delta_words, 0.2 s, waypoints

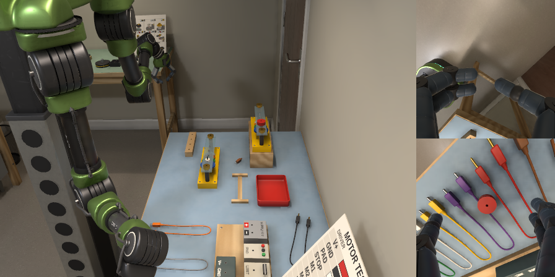R -200 798 475, 1 100 -1, 58 0 81, 126, tips 0 -73 146, 12 71 147, -12 71 147. L -267 710 1789, 0 100 0, 89 0 46, 22, tips 0 20 130, 12 -19 130, -12 -19 131. Base. Camera 851, -3 51 86, 100 5 0

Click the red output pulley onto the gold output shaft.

R down 6 close 36t500519500i500479500m500481500 L right 0 open 1t500500500i500500500m500500500 B500500500
